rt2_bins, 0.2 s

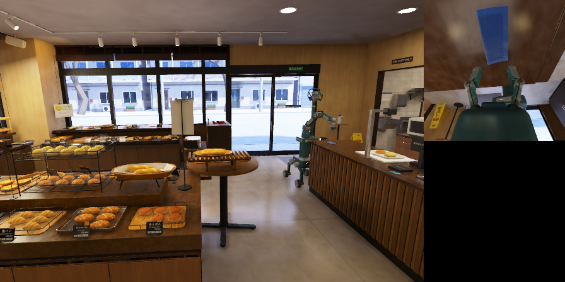R 645 70 1011, 1 0 -100, -12 -99 0, 46. Base. Camera 3835 -2100 1606, -98 10 -20, 11 99 -2

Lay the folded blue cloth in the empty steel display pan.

0 130 127 108 129 128 132 89 128 128 128
